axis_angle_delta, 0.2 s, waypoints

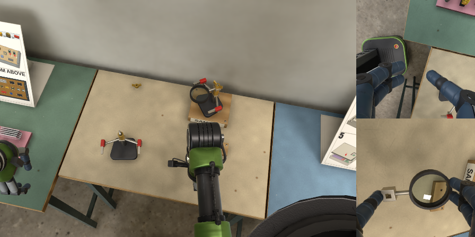R 400 -236 85, 32 -3 -95, 94 -10 32, 97, tips 0 -57 146, 12 57 147, -12 57 147. L 377 219 216, -2 0 -100, 98 -17 -2, 32, tips 0 25 146, 12 -24 147, -12 -24 147. Base. Camera 126 -136 995, 43 -6 -90, -10 -99 2

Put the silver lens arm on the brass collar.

right position: 1.3 3.2 1.4; rotation: -0.19 -0.02 0.98 28.0; gripper: 8.2; thumb: 0.0 1.2 0.1; index: 0.0 -1.0 0.1; middle: 0.0 -1.0 0.1
left gripper: 3.2; thumb: 0.0 0.0 0.0; index: 0.0 0.0 0.0; middle: 0.0 0.0 0.0
base: 0.0 0.0 0.0
